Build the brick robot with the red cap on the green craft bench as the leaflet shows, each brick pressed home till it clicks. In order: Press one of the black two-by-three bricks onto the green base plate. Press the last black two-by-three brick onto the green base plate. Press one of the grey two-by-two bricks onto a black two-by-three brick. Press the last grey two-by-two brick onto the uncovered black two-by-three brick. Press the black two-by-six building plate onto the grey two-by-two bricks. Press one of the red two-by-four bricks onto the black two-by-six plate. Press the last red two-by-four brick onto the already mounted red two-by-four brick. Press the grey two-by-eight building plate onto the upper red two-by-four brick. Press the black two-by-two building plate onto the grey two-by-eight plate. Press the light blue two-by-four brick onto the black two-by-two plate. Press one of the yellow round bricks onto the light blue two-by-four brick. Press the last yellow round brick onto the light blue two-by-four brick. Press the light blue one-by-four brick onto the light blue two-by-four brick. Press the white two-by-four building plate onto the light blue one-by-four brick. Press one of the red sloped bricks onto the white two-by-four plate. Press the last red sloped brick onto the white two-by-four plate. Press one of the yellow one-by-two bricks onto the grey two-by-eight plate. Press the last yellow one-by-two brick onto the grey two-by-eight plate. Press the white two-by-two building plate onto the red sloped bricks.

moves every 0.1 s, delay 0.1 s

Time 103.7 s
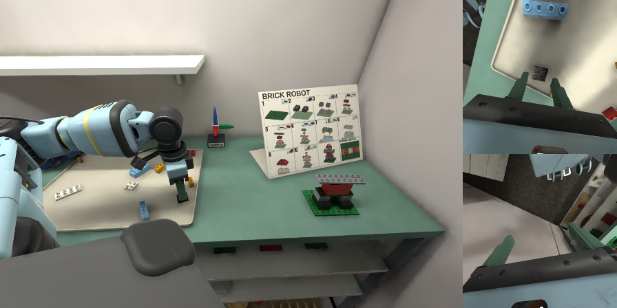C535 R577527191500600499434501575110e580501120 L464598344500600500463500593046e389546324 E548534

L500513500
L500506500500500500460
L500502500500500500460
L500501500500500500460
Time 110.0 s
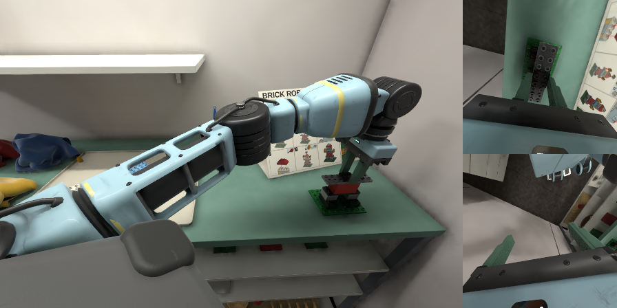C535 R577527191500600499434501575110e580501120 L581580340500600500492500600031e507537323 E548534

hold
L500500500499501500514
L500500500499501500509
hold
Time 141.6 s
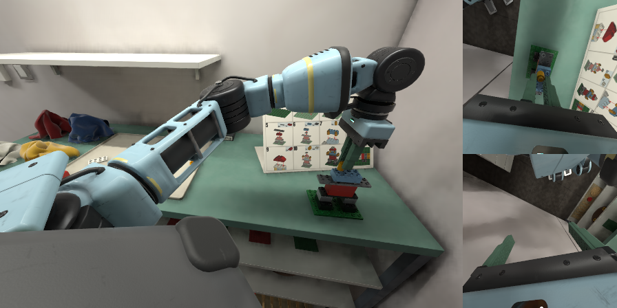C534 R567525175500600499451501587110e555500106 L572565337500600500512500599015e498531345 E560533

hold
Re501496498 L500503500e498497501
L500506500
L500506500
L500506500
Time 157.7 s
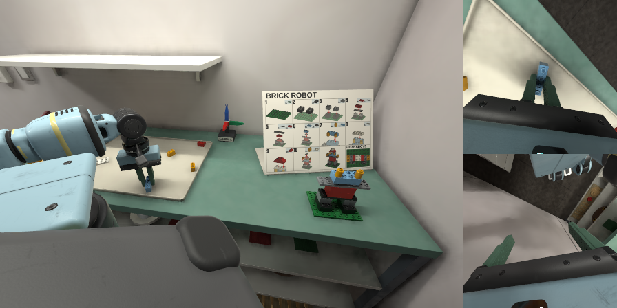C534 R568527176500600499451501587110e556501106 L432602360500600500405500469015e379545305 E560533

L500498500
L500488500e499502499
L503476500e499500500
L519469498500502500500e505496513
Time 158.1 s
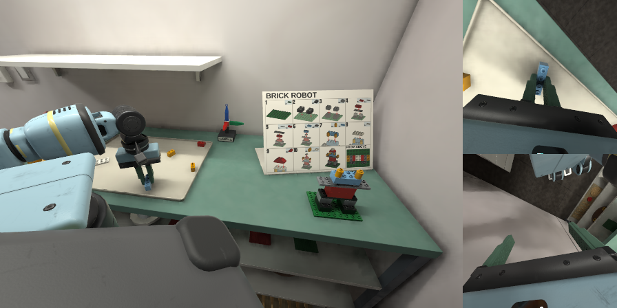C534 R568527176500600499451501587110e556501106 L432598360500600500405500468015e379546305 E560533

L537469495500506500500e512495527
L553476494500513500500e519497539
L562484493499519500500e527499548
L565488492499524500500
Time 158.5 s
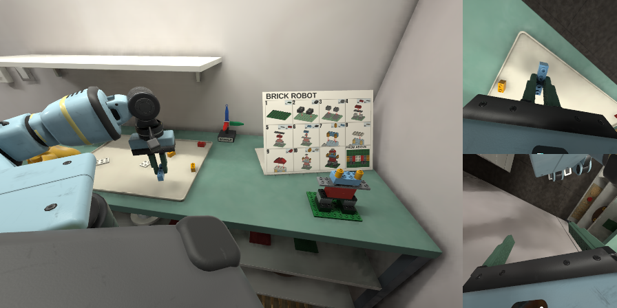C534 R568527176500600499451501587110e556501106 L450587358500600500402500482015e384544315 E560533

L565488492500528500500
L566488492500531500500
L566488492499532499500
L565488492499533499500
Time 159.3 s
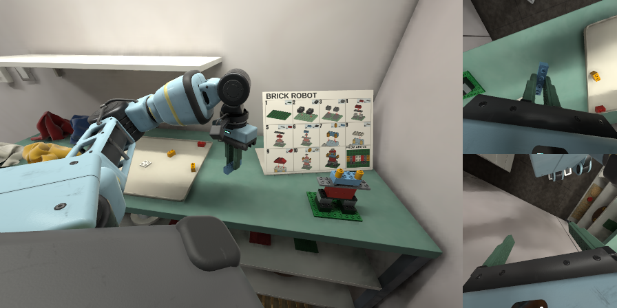C534 R568527176500600499451501587110e556501106 L506576351499600500428500569015e430545354 E560533

L566487492500535499500e569492509
L565487492500533499500e564484503
Re500501499 L566488492500531499500e562478496
L565487492500528499500e559474490
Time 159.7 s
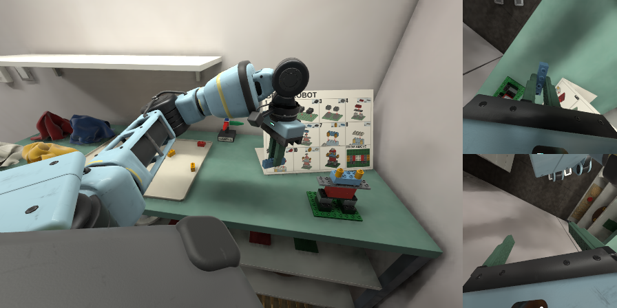C534 R568527176500600499451501587110e556501106 L534569347499600499471501596015e459542358 E560533

L565488493501525499500e560480485
L565490493501522499500e560486480
L562493493500517500500e558490475
L554497494500510499500e549492475
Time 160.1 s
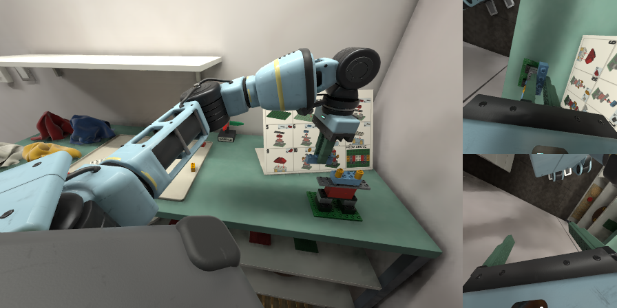C534 R568527176500600499451501587110e556501106 L566564343499600499510501600015e493533349 E560533

L543505496501503499500
L526510498
L510513500
L501512502
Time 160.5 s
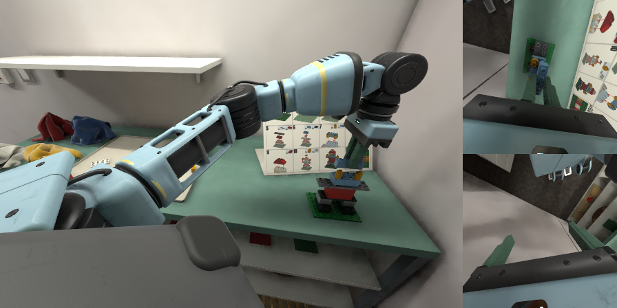C534 R568528176500600499451501587110e556502106 L578568341499600500513500599015e504533342 E560533

L499510502
hold
hold
hold
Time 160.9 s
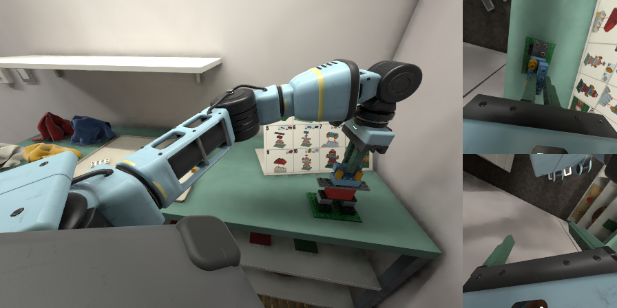C534 R568528176500600499451501587110e556502106 L578571342500600500512500599015e504535343 E560533

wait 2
L500501499
L500502497500501500500
L499503498
L499504499
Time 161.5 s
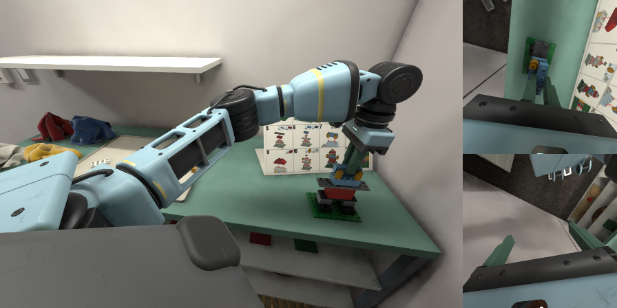C534 R568528176500600499451501587110e556502106 L578571341500600500513500599015e503535343 E560533

L500504500
L500503500
L500507500
L500510500
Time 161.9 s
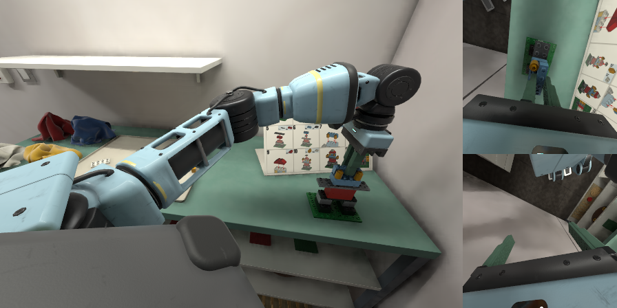C534 R568528176500600499451501587110e556502106 L578573341500600500513500599015e503536344 E560533

L500510500
hold
L500504500
L500501500
L500500500
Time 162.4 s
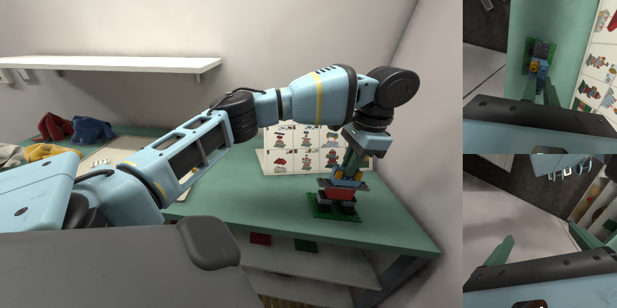C534 R568528176500600499451501587110e556502106 L578573341500600501513499599015e503537344 E560533

hold
hold
L500500500500500500514
L500500500500500500509
hold
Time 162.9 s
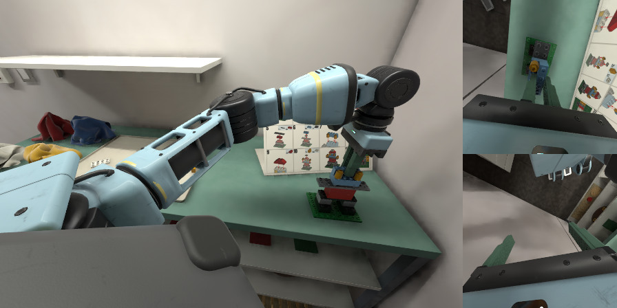C534 R568528176500600499451501587110e556502106 L578573341500600500513500599015e503537344 E560533

hold
hold
hold
L500494500
L500483500
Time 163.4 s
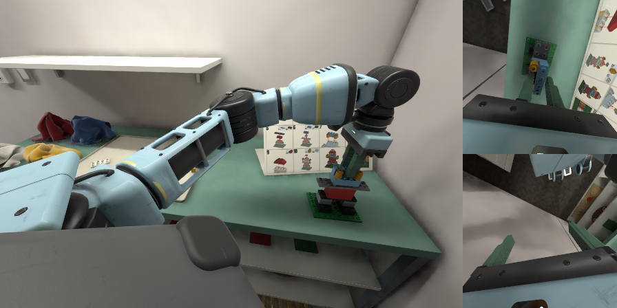C534 R568528176500600499451501587110e556502106 L578573341500600500513500599024e503537344 E560533

L489477503
L469480508e471487515
L451490513500498500522e452490524
L441500515499497500500e443500526
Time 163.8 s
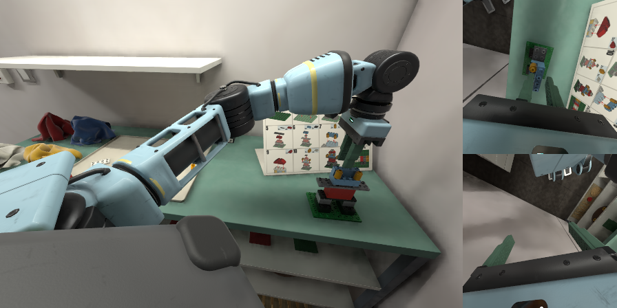C534 R568528176500600499451501587110e556502106 L572566343500600501513499599024e498533346 E560533

L437507516499496501500e440507523
L438509516500495501500
L438509515500495501500
L437509515499495501500
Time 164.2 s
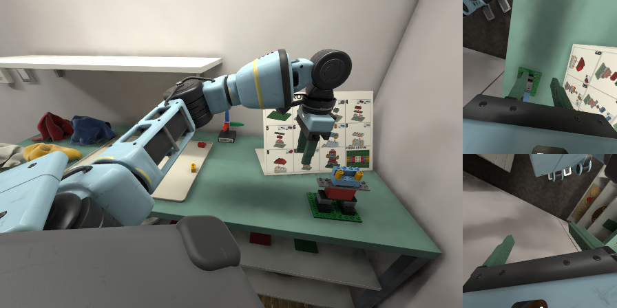C534 R568528176500600499451501587110e556502106 L547567349501600501507499600046e473534356 E560533

L437509516499494500500
L437509516500493500500
L438509515500493501500
L437509515499494501500
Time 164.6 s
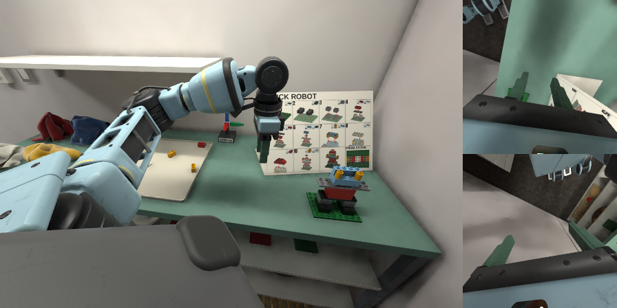C534 R568528176500600499451501587110e556502106 L516571357501600501497499600046e439541356 E560533

L438509515499494501500
L438509515500493501500
L438509516500492501500
Re500500500 L439508516500492500500e452514472
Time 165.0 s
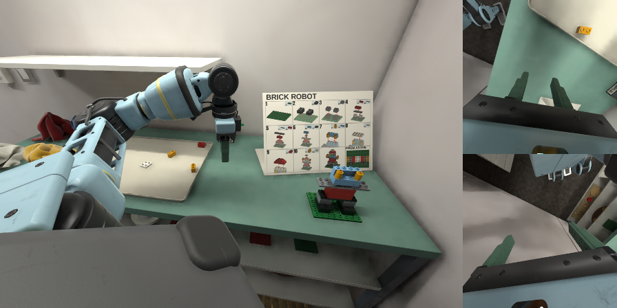C534 R568528176500600499451501587110e556502106 L490575364500600500487500599046e415546347 E560533

L438509515500493500500e455512470
Re499499500 L439509515500493500500e457500466
L438509516500492501500e459486462
L438508515500493501500e464477461
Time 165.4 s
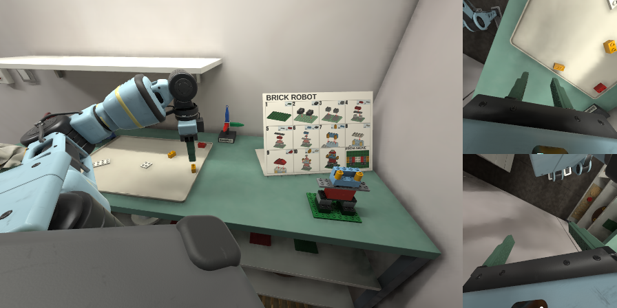C534 R568529176500600499451501587110e556502106 L463580371501600500476500597046e396547332 E560533

L439507515500493500500e471476463
L439508516500493500500
L439508516501493500500
L438508516501493501500
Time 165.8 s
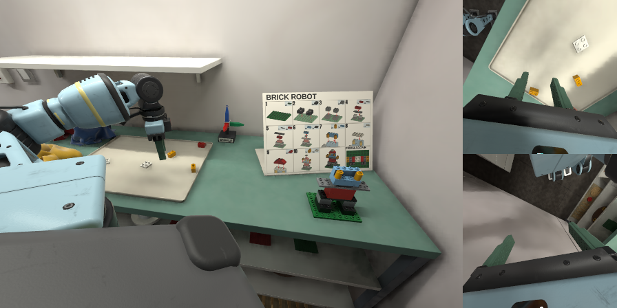C534 R568528176500600499451501587110e556502106 L440583377501600499467501594046e388540321 E560533

L438509515500494501500e490503483
L439509516500494500500
L439509516500494500500
L439509516500495501500
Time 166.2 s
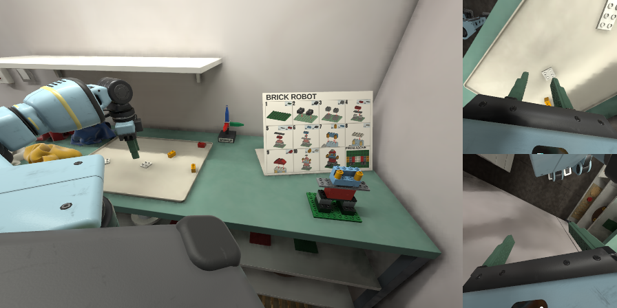C534 R568528176500600499451501587110e556502106 L413586383501600500458501591046e383541313 E560533

L439509515500496501500
L438509516501496501500
L442509515501496500500
L451508514
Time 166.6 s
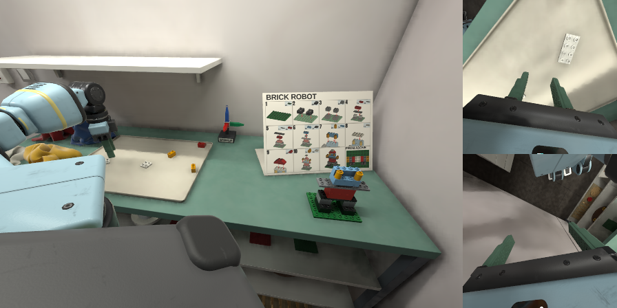C534 R568528176500600499451501587110e556502106 L386590390500600500452500588046e383541313 E560533

L466509510500499501500
L483510506
L495510503
L500509501
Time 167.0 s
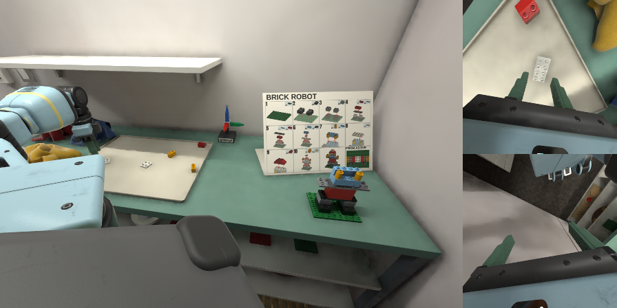C534 R568528176500600499451501587110e556502106 L370594394500600500450500587046e386542318 E560533

L500507501
hold
hold
L501500500
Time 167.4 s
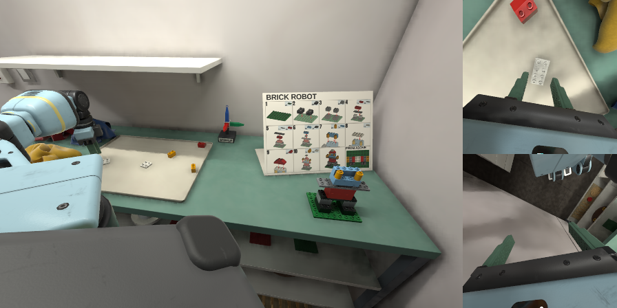C534 R568528176500600499451501587110e556502106 L370597394500600500450500587046e386543319 E560533

hold
hold
L500508499
L500516499
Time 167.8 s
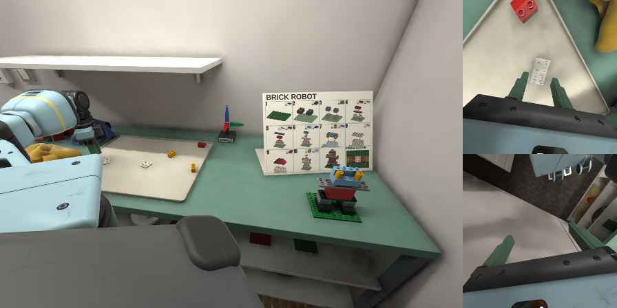C534 R568528176500600499451501587110e556502106 L370597394500600500450500587046e386544319 E560533

L501518500
L501514500
L500509500
L500504500500500500460
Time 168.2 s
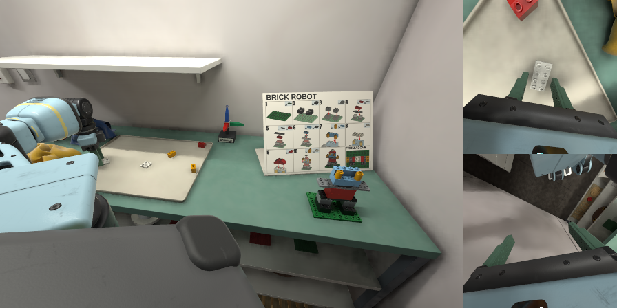C534 R568528176500600499451501587110e556502106 L370604394500600500450500587046e386546318 E560533

L500501500500500500460
L500500500500500500460
L500500500500500500468
L500498500
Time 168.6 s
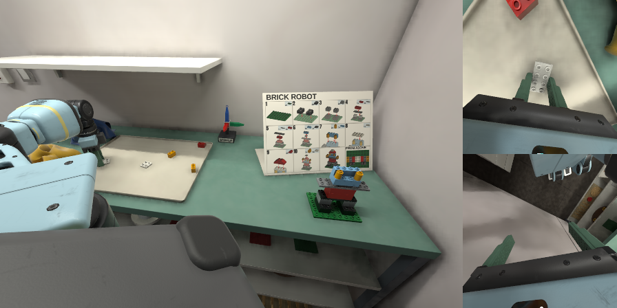C534 R568528176500600499451501587110e556502106 L370605394500600500450500587031e386546318 E560533

L500488500
L503476499
L519471495500501500500e495493490
L537472490e492494485
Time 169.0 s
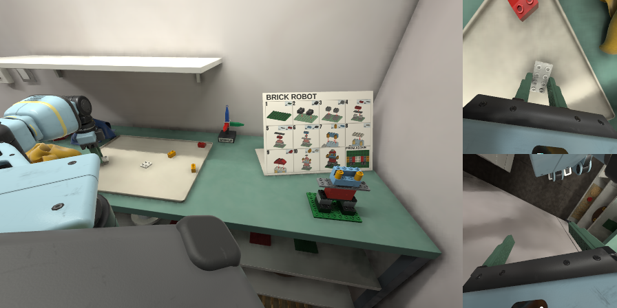C534 R568528176500600499451501587110e556502106 L371600394500600500450500587031e385544318 E560533

L552480486500502500500e492493484
L560488484499504499500e495495489
L564491483499505499500e497497493
L566491483500505499500e499499498
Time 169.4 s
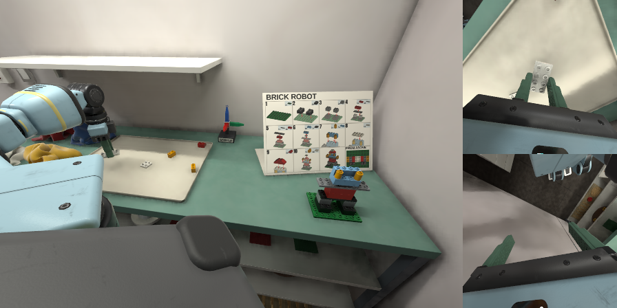C534 R568528176500600499451501587110e556502106 L391590389499600500453499588031e382541312 E560533

L565492483500505499500
L565492483499506499500
L566492482499506499500
L566492483499506500500e512502522
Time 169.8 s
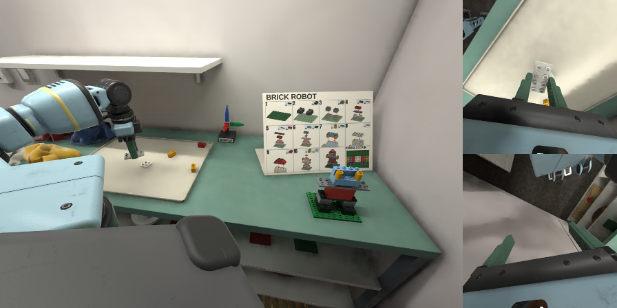C534 R568528176500600499451501587110e556502106 L418586381500600501461499592031e383540313 E560533

L566492483499507500500
L566492483499508499500
L565492483500508499500
L564491483500507499500
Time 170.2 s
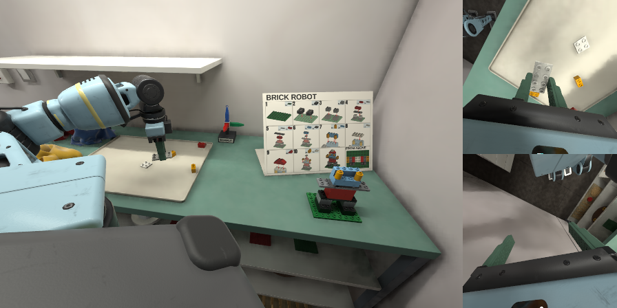C534 R568529176500600499451501587110e556502106 L447583374499600500470500595031e389541324 E560533

L564491484500507500500e535507538
L564492484500508500500
L564492484499508500500
L565491483499508499500
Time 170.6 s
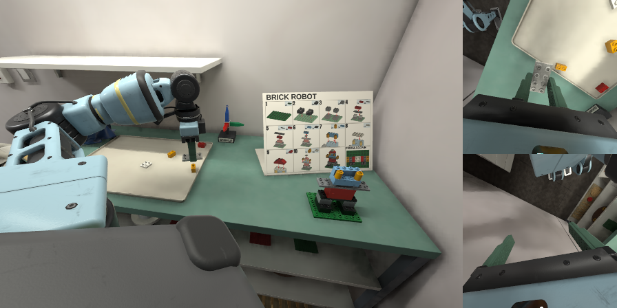C534 R568528176500600499451501587110e556502106 L478578366499600501483499598031e410543344 E560533

L565491483500507499500
L564491483500507500500
L564492483500507500500
L564492484500507499500e566503515
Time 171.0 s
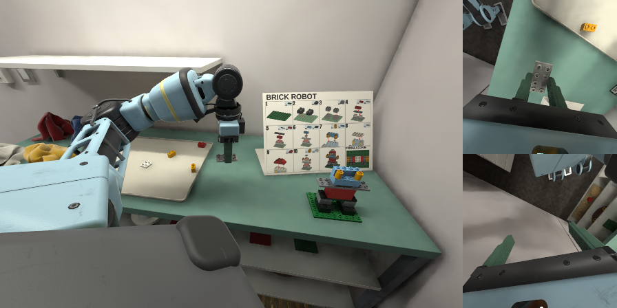C534 R568528176500600499451501587110e556502106 L502574359500600500492500600031e430546354 E560533

L564491484500507499500e566493509
Re499501500 L565491483500507499500e562482503
L564492483501506500500e560477498
Re499499501 L564490484501506499500e558473492
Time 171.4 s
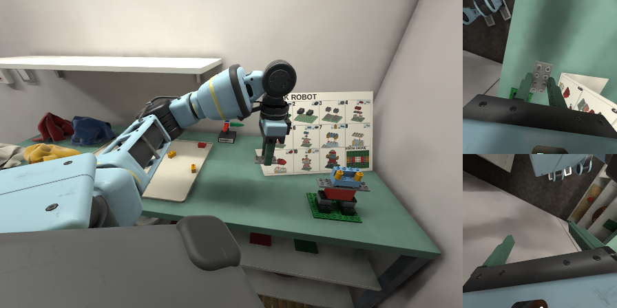C534 R568529176500600499451501587110e556502106 L530571352500600499503501600031e458544358 E560533

L564491484500505499500e557479487
L564492484500505499500e559486482
Re502502500 L560493485500504499500e557489478
L553496487501503499500e551491476
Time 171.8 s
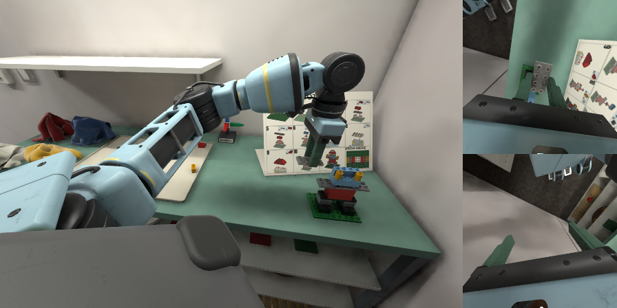C534 R568529176500600499451501587110e556502106 L558567344500600499511501599031e485536353 E560533

L542498490
L530501493
L517506497
L507509500
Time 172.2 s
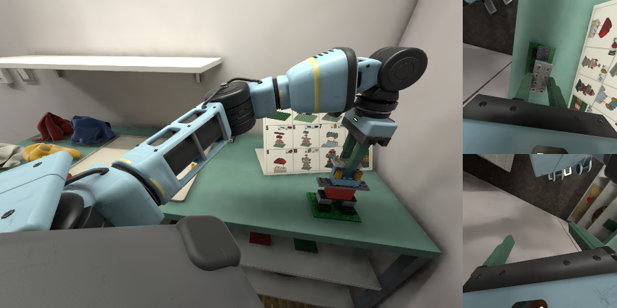C534 R568528176500600499451501587110e556502106 L576565339500600500513500599031e502532343 E560533

L501506501
hold
hold
hold
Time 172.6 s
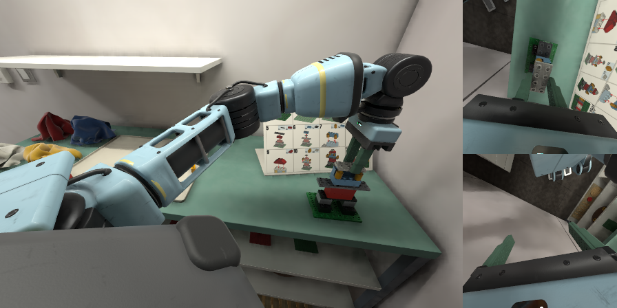C534 R568528176500600499451501587110e556502106 L578568339500600500513500599031e503533343 E560533

hold
L501501500
L501502499
L501503499
L500503500
L500503500
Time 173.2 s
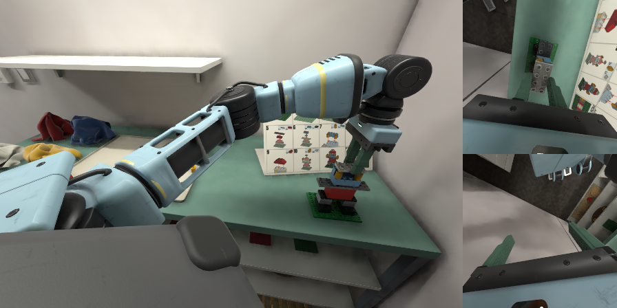C534 R568528176500600499451501587110e556502106 L578568339500600500513500599031e504534343 E560533

L500504500
L500508500
L500512500
L500513500
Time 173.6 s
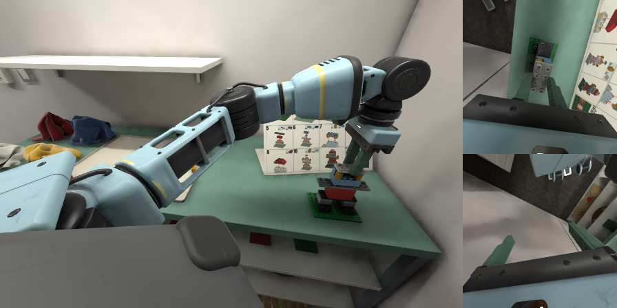C534 R568528176500600499451501587110e556502106 L578569339501600501513499599031e503535343 E560533

L500510500
L500505500
L500501500
L500500500
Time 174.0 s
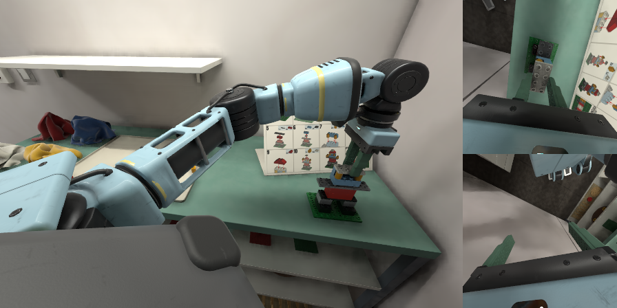C534 R568528176500600499451501587110e556502106 L578570339501600501513499599031e503535343 E560533

hold
hold
L500500499499500501515
L500500499499500501509
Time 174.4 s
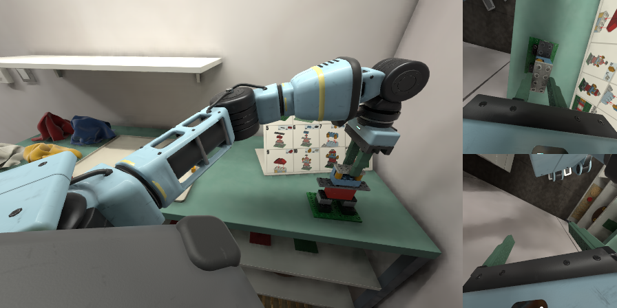C534 R568528176500600499451501587110e556502106 L578570339500600500513500599040e504535343 E560533

L500500500
hold
hold
hold
L500500500500500500504
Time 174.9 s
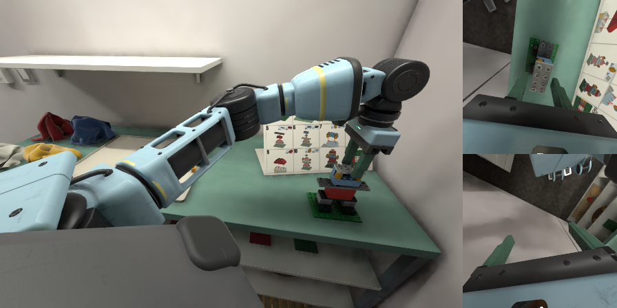C534 R568528176500600499451501587110e556502106 L578570339500600500513500599040e504535343 E560533

hold
L498495501
L494487504
L481487512
